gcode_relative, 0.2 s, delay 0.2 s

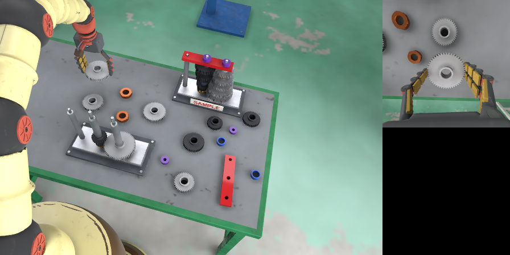R 739 230 93, 1 0 -100, -11 99 0, 98. Base. Camera 31 -310 1007, 53 9 -85, 28 -96 7

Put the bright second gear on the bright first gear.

G91 G1 X-33.4 Y-25.5 Z25.4 A-0.1 B0.0 C-6.7 S89.0
